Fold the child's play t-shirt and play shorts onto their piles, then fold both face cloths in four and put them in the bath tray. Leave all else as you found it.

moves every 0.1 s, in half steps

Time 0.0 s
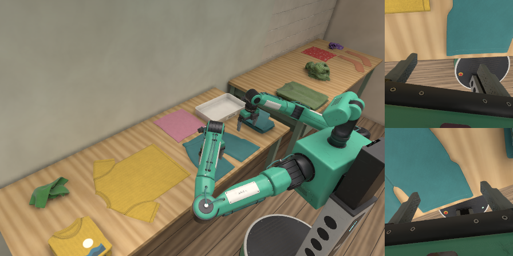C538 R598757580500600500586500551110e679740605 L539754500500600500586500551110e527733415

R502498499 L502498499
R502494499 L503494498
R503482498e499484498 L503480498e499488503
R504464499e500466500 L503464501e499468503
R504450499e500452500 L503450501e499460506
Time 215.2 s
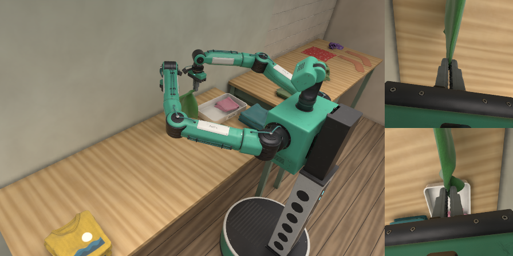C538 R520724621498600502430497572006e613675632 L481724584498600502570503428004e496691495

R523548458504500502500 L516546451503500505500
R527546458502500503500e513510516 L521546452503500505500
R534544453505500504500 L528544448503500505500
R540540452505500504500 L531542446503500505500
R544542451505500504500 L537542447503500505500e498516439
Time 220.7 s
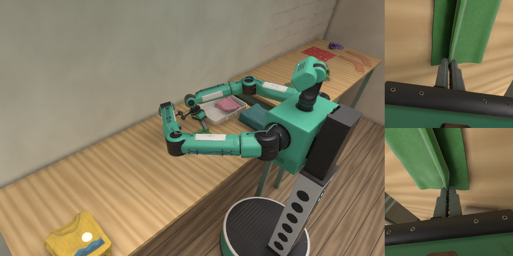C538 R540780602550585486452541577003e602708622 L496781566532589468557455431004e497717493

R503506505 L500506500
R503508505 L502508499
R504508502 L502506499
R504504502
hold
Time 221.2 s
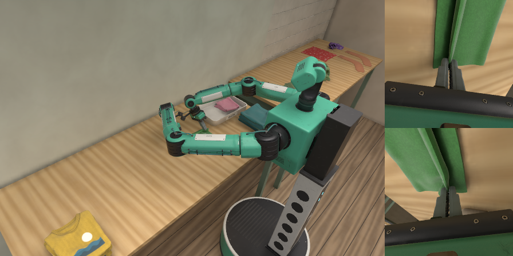C538 R539782602550585486452541577003e601710621 L496783566532589468557455431004e498718494

hold
hold
R506498501500502500521 L501496497498500501520
R505496504 L499496498
L499496498
R503496501 L502494499
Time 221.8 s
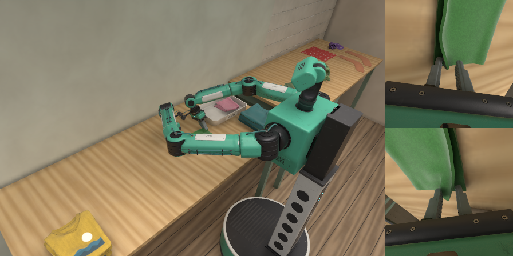C538 R540782603550585485452541578024e602709622 L495783566532589467557455432024e498718494

R503496498
L503496501
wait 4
R503498501
hold
hold
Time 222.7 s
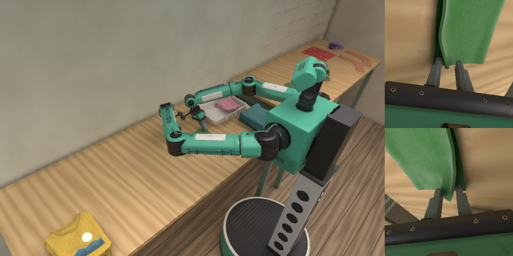C538 R540781603550585485452541578024e602709621 L495782566531589467557455432024e498718494

hold
R496494508 L494492506
R488488515 L487486513
R483482518 L482480519
R484476520501498502500 L482476519501500502500
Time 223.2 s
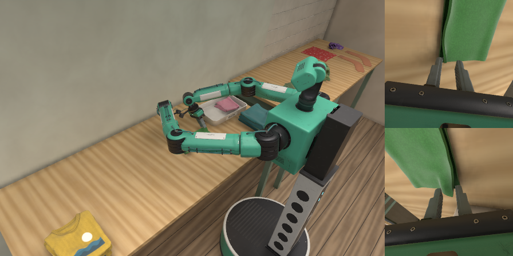C538 R536779606550585485452541578024e600709619 L492780569532589467557455432024e498717497

R485466524501496512500 L477466516506496508500
R487456528501496523500 L474456508510492515500
R496450527500494529500e535452553 L476450499512488518500
R502452521500488529500 L484448494512488518500
R504454514500484529500 L489450488512486518500e491474461
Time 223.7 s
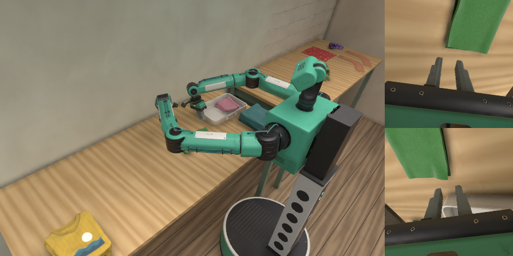C538 R534768612532594489439529574024e606699628 L486768570521595478568469434024e496712492

R504456509499482527500 L495452489513486516500e492474462
R506456508501480526500 L497456488513488516500e493478461
R507456507501480526500 L498458487513488516500e495482460
R509456506501480526500 L502458482513486516500
R508460504501480523500 L505458482513486516500
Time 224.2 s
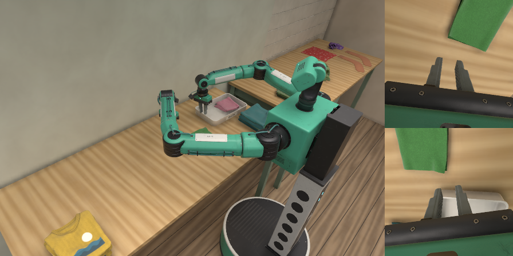C538 R535757614510599493422512561024e618690640 L485757566509599491579488440024e494705480

R505476504500488514500 L504472488
R504490502499496506500 L502490496502498503500
hold
R502500499 L503500501
hold
